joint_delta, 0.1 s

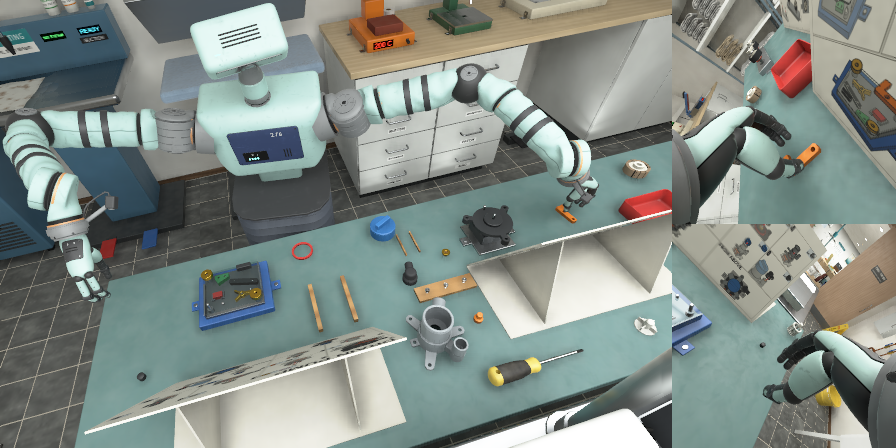R joints 118 100 -94 116 -109 67 -162, 528 -317 154, 0 0 -100, 99 17 0, 35, tips 12 16 105, 18 63 105, 3 63 106. L joints 81 107 -94 66 102 -83 118, 371 773 41, 0 0 -100, 31 -95 0, 31, tips 13 -18 104, 18 -61 105, 3 -61 105. Torso joints 156. Base. Camera 973 164 738, -67 0 -74, 9 99 -8

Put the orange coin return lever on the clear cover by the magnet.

R500500500500500500500499t500500500i500500500m500500500 L492496496501498512503496t500497500i500501500m500502500 B500500500
